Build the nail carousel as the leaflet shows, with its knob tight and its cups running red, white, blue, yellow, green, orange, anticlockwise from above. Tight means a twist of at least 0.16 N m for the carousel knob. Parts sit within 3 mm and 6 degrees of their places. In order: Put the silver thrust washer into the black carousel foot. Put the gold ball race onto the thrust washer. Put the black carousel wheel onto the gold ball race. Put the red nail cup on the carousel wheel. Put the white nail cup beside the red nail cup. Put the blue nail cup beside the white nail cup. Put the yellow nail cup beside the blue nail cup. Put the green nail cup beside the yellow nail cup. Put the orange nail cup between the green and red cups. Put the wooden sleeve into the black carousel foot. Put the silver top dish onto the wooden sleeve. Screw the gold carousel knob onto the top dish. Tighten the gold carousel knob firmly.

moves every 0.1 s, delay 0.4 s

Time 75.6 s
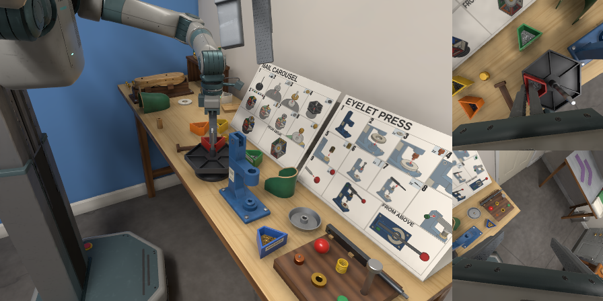C531 R507525347510591459461466414128e428443333 L489627471501600499500499400008e463548552

hold
hold
hold
hold
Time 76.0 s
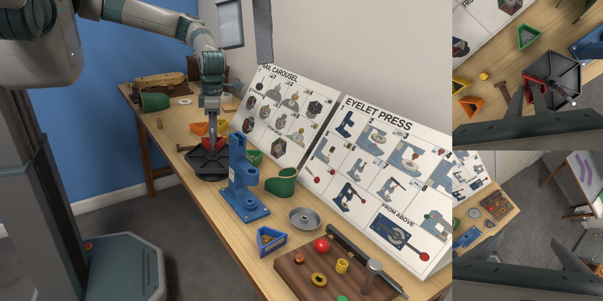C531 R507525347510591459461466414128e428443333 L489627471501600500500500400021e464548552

L498494501
L498488501
L498476500
L498466501500499500500
L499455507500498500500
L499450517500496500500
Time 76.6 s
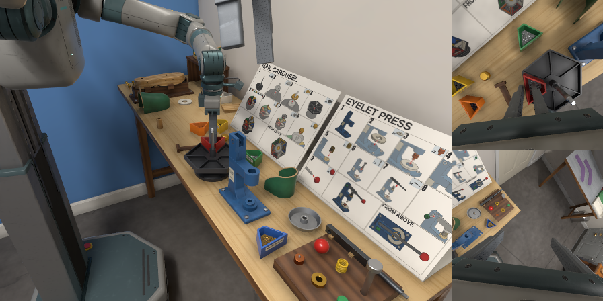C531 R507525347510591459461465414128e428443333 L489626471501600500500500400021e464548552

L499460534500490500500e493475531
L500475551500484500500
L500490564500479501500
L500496570500478500500
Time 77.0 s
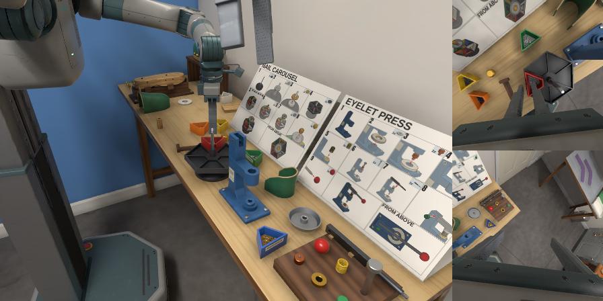C531 R507525347510591459461466414128e428443333 L489614472501600500501500400021e465543553

L500499572500478500500
L501500572500478500500e466496552
L501500571500477500500
L500500571500477500500
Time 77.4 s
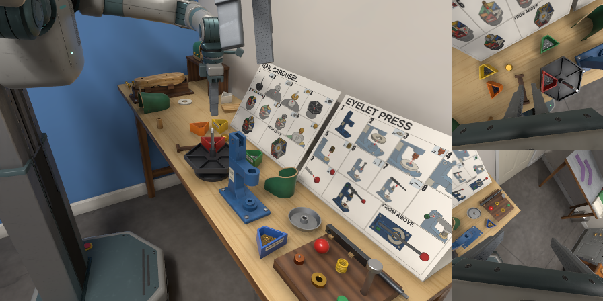C531 R507525347510591459461466414128e428443333 L490606489501600500520500402021e461536566

L500500571500478500500
L500501572500478500500
L500501572501478500500
L501501571501477500505e464494531
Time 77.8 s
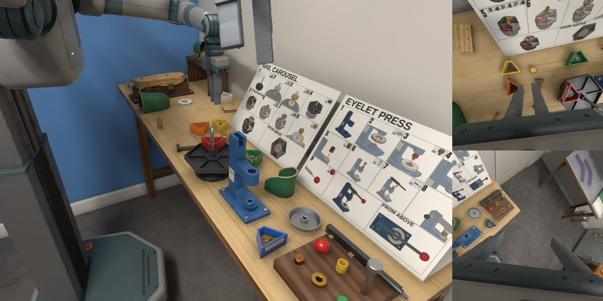C531 R507525347510591459461466414128e428443332 L490606513501600500545499411021e449535585

L501500571500477500500
L501499572500478500497
L500499572500478500500
L500499571501478500500
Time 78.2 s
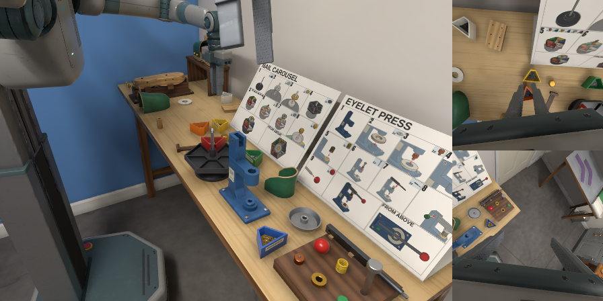C531 R507525347510591459461466414128e428443332 L491607538501600500567499426023e435535599

L500500570501478500500e474494516
L501499570501478500500
L501499570500477500500
L501502570500478499500
